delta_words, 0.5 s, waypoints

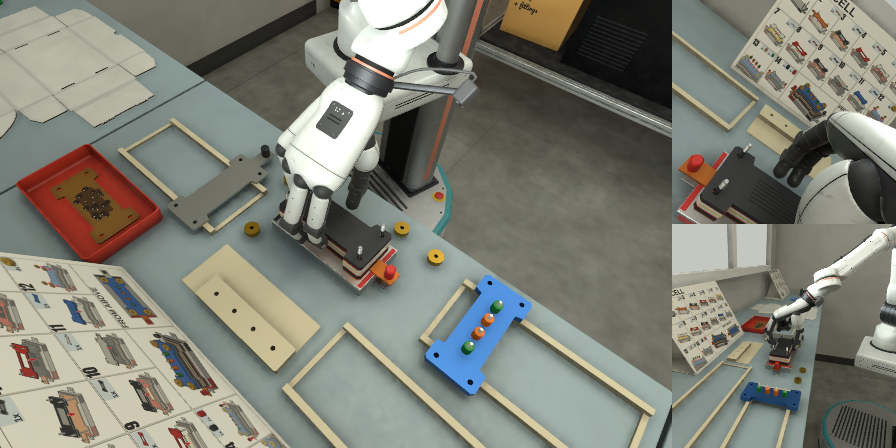R 7 488 357, -1 100 -1, -66 -1 -75, 64, tips 21 24 177, 34 109 178, 9 110 178, -14 58 87, -31 56 79. Base. Camera 561, 2 82 58, 100 -2 0

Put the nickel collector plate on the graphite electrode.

R up 16 away 1 tipaway 0 open 1t500500500i500500500m500500500r500500506l501500504 B500500500
